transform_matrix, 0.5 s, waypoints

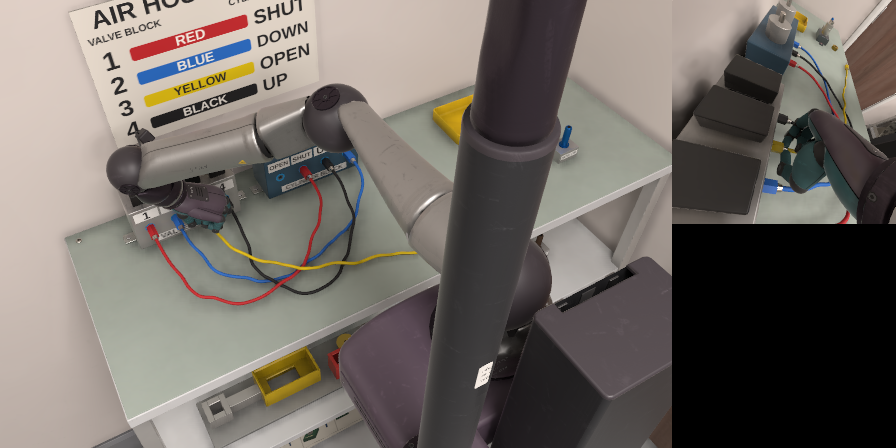R 614 201 38, 19 5 -98, -20 -97 -9, 0, tips 14 38 105, 19 55 108, 7 45 63, -10 43 56, -22 41 51. Base. Camera -266 365 964, 60 -30 -74, -47 -88 -3
matrix: 0.961 -0.204 0.186 0.614 -0.218 -0.974 0.055 0.201 0.170 -0.093 -0.981 0.038; gripper: 0.000; thumb: 0.014 0.038 0.105; index: 0.019 0.055 0.108; middle: 0.007 0.045 0.063; ring: -0.010 0.043 0.056; little: -0.022 0.041 0.051
base: 0.000 0.000 0.000

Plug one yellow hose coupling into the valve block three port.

matrix: 0.959 -0.203 0.196 0.615 -0.218 -0.974 0.057 0.200 0.180 -0.097 -0.979 0.040; thumb: 0.021 0.060 0.090; index: 0.024 0.032 0.090; ring: -0.010 0.043 0.055; little: -0.022 0.042 0.051
